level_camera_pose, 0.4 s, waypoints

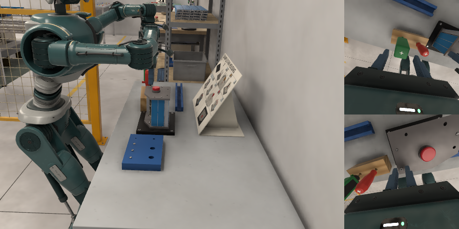R -79 411 1358, 0 100 0, -1 0 -100, 20. L -108 338 1567, 0 100 0, 7 0 -100, 66. Base. Camera 1390, 1 39 92, 100 -4 0
R480603590500600500499500400020 L473585642500600500507500400066 B500500500

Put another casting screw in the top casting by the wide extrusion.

R478596573500600500499500400022
